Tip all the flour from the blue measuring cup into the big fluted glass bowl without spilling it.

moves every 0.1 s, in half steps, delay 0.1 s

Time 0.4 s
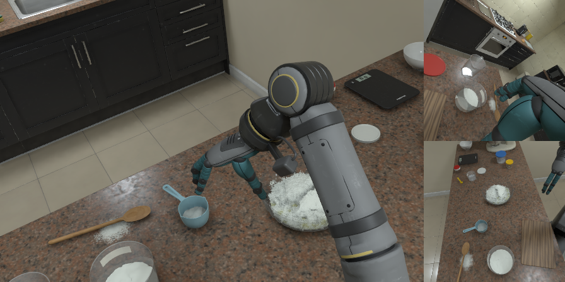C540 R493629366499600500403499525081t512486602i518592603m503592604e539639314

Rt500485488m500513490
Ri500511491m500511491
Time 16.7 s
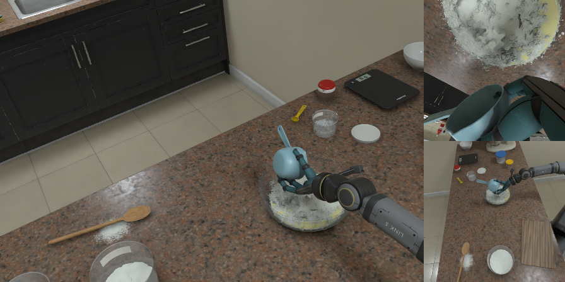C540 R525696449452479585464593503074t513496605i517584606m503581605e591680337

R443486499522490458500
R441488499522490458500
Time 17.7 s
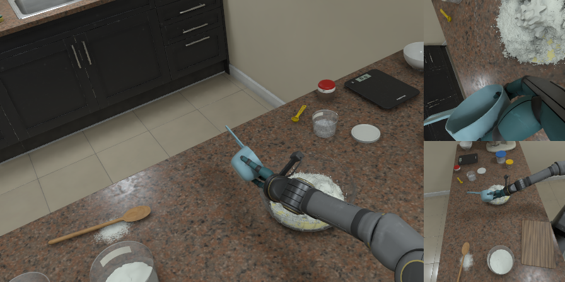C540 R499694448432491572523591534074t513496605i517584606m503581605e563656339

R435510496522496458500
R435514498522498458500
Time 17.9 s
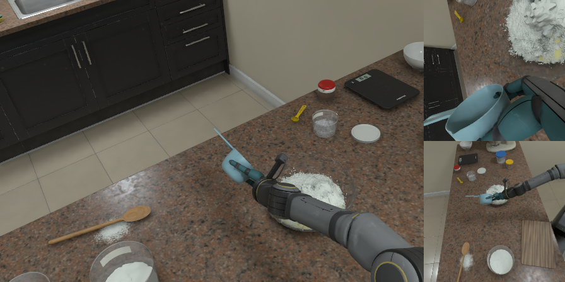C540 R493695448429494571534585541074t513496605i517584606m503581605e555653338

R433518500522498458500
R435524498524500458500
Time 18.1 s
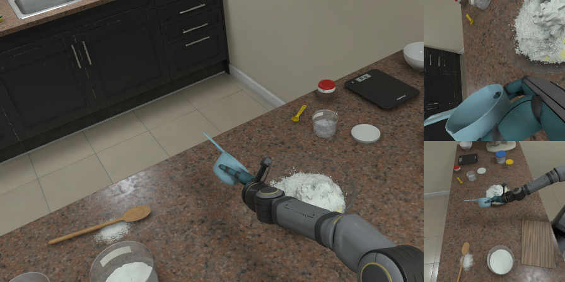C540 R488696447428498570543577546074t513496605i517584606m503581605e550653339

R437528498524500458500
R441532497522500458500
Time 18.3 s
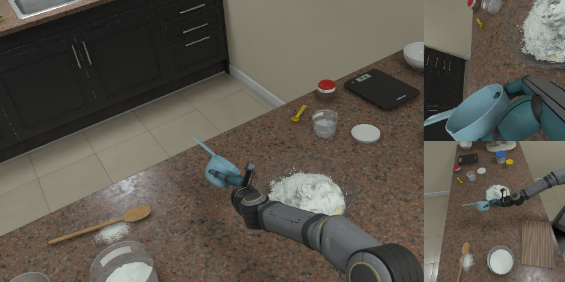C540 R482698447428503569552568552074t513496605i517584606m503581605e547655341

R443534497522500458500
R445536496522502456500
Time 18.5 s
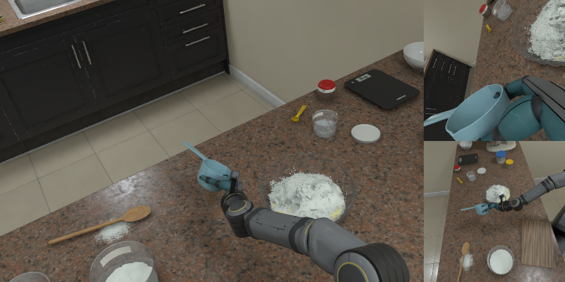C540 R477701447429507570560557556074t513496605i517584606m503581605e542657343

R449540496522502456500
R455542495520502456500
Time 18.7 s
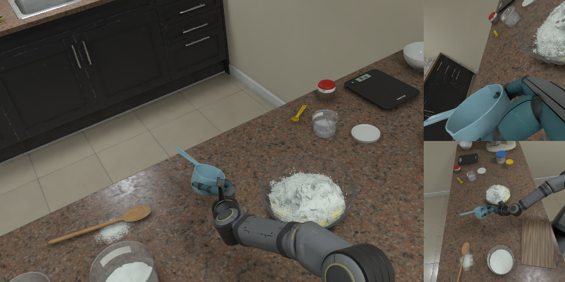C540 R472704447430512570567545559074t513496605i517584606m503581605e538660345

R459546494520502456500
R461548496520502456500
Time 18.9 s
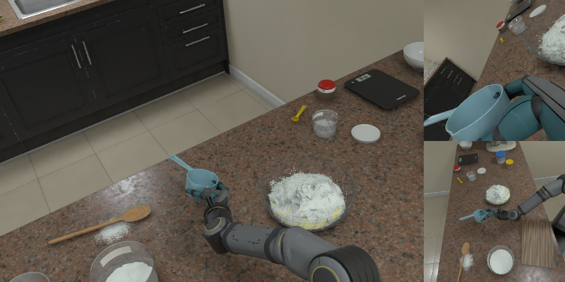C540 R469707447432515571571535561074t513496605i517584606m503581605e533663346

R465552497520502456500
R469558499518502459500
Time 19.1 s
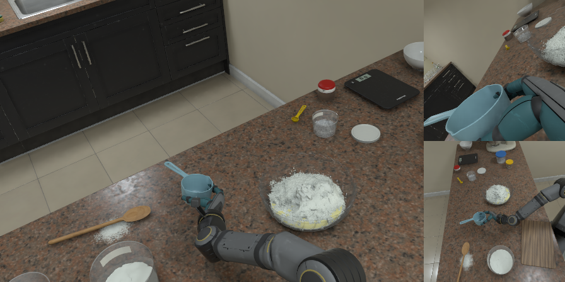C540 R465712446435521573576518562074t513496605i517584606m503581605e529666348

R477564497513502470500
R484570499
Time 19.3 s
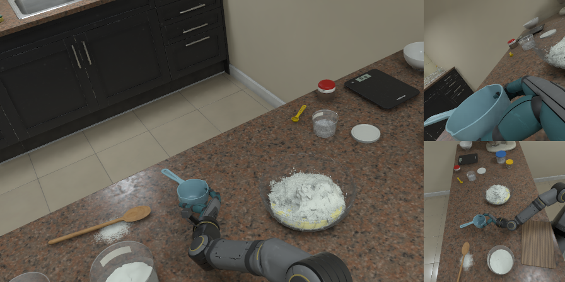C540 R463717446438525575578505563074t513496605i517584606m503581605e524671349

R490566498
R496556499
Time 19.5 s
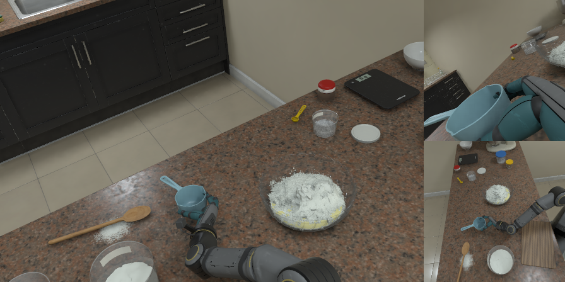C540 R461723446440527576578498562074t513496605i517584606m503581605e521675350

R498540498
R500524498
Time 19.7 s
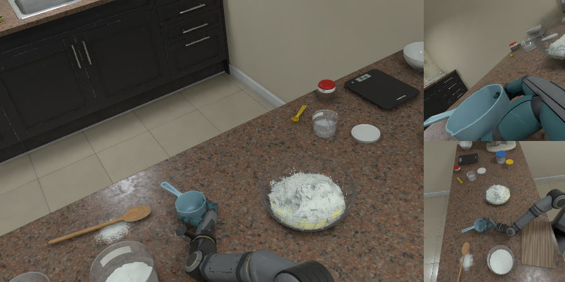C540 R460729446441527576578497562074t513496605i517584606m503581605e520678350

R500512500
hold
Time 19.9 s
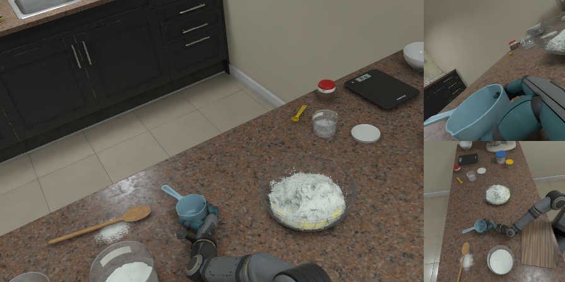C540 R460731446441527576578497562074t513496605i517583606m503581605e519680351

hold
hold
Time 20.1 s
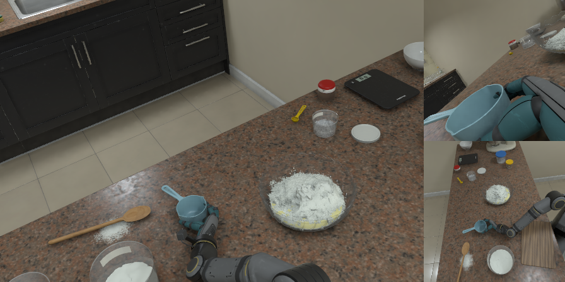C540 R460732446441527576578497562074t513496605i517584606m503581605e519680351

hold
hold
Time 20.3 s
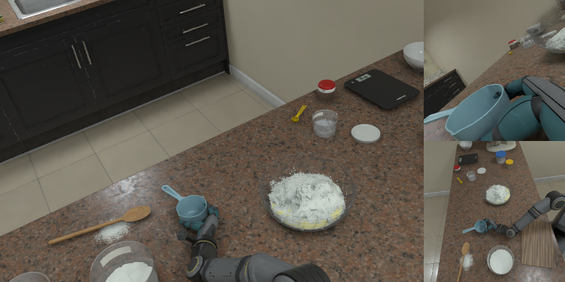C540 R460732446441527576578497562074t513496605i517583606m503581605e519680351

Re507502503
R502500500
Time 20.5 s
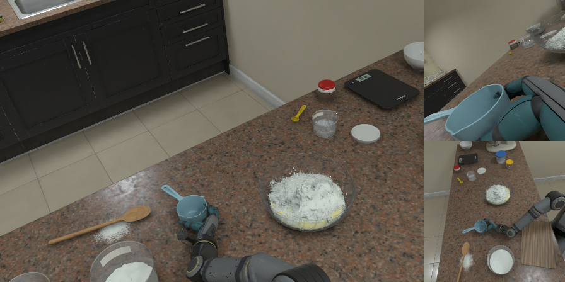C540 R460732446441527576578497562074t513496605i517584606m503581605e519680351

hold
hold
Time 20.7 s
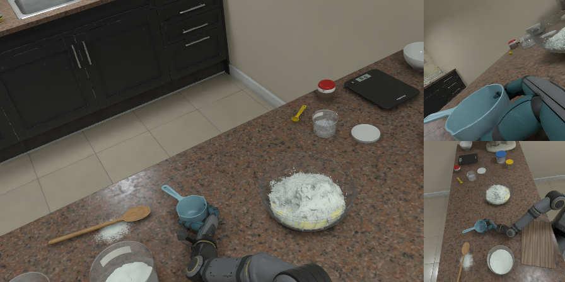C540 R461732446441527576578497562074t513496605i517583606m503581605e520681351

hold
Rt499510502i500494501m500495500
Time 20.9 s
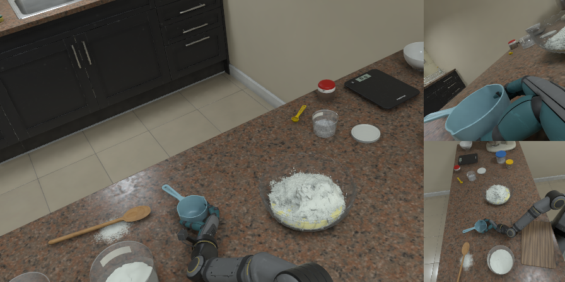C540 R461732446441527576578497562074t513496605i517583606m503581605e520681351

R500500500t501500500i500499500m500499500
Rt500499500i500501500m500501500
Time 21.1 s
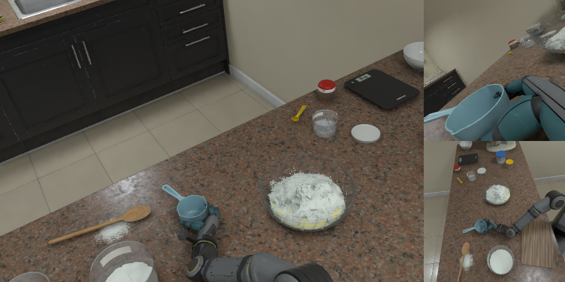C540 R461732446440527576578497562074t513495605i517583606m503581605e520681351

Ri500502500m500502500
Rt500499500i500502500m500502500
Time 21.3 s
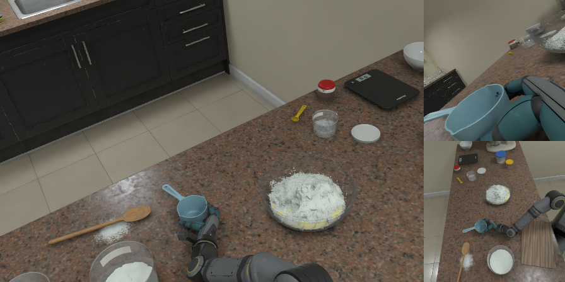C540 R461732446441527576578497562077t514493604i518585605m503582605e520681352

R501498496t500499500i500502500m500503500
R517486479t500493496i500510495m500511497
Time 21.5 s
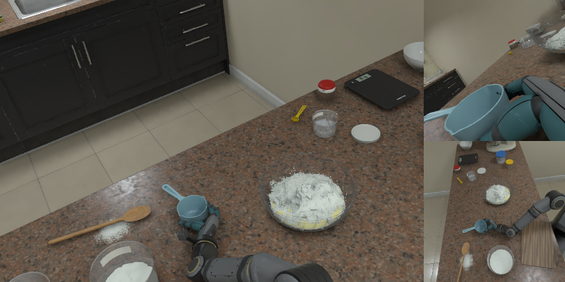C540 R461732446441527576578497562080t514492604i518587605m503583605e520681352

R534470456t499484492i500516490m500516494
R549446438t498487493i500512493m500514494
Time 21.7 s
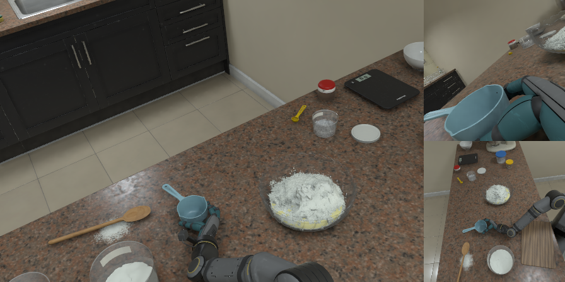C540 R461732445440527576578497562081t514491604i518588605m503586605e521679351

R554422431t499492496
R551400437i500501499
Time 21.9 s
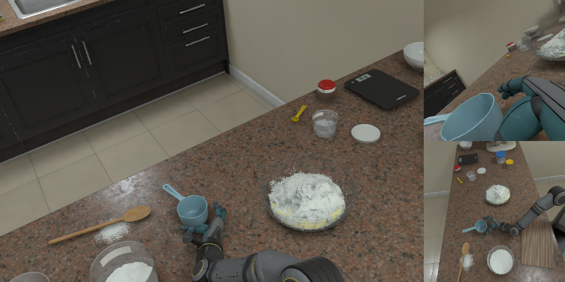C540 R465728440440527576578497562081t513480599i518599599m503597601e524672349

R543390449
R527410467
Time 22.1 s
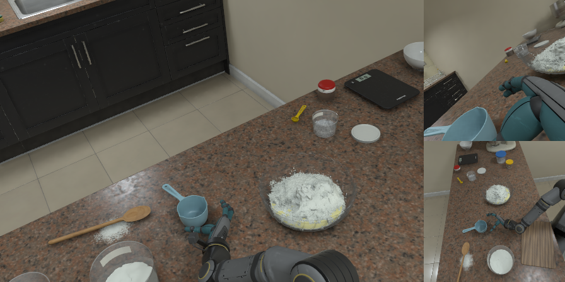C540 R470720434440526576578497562081t512479598i518600598m503600599e528663345

R513442482
R505472493
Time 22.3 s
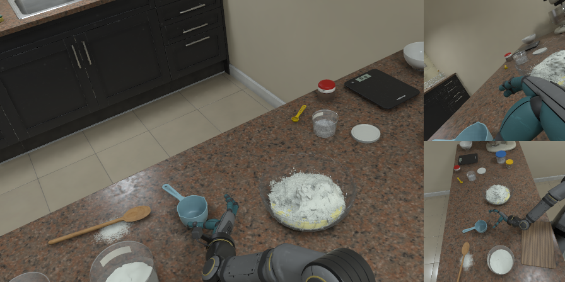C540 R473711431440526576578497562081t513479598i518600598m503600599e531656339

hold
R500496500
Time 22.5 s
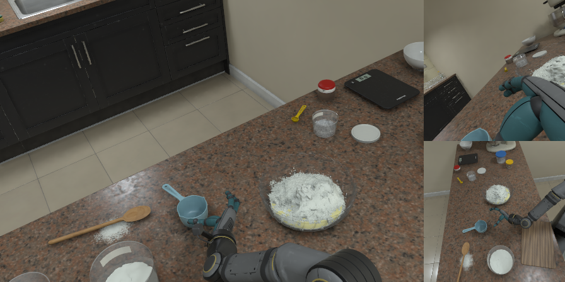C540 R474708430440527576578497562081t513479598i518600598m503600599e532654337

hold
hold
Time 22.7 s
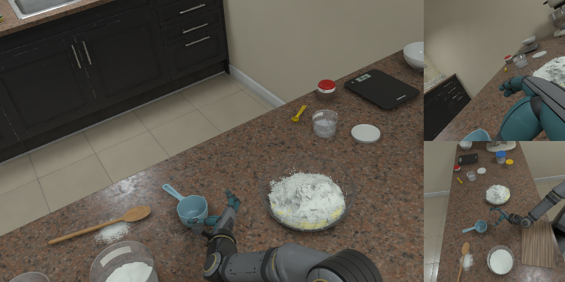C540 R474708430440527576578497562081t512479598i518600598m503600599e532653337

hold
hold
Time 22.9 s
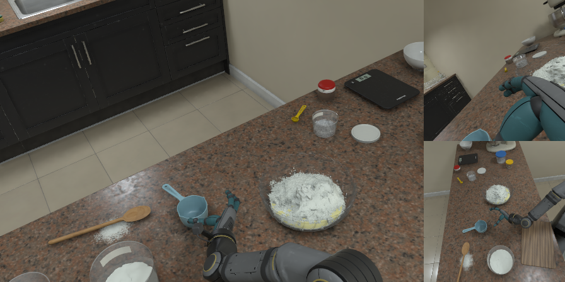C540 R474707430440527576578497562081t512479598i518600598m503600599e532653337

hold
hold
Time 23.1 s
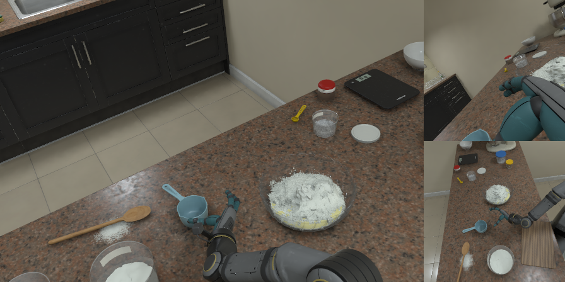C540 R474707430441527576578497562081t512479598i518600598m503600599e532653337

hold
hold
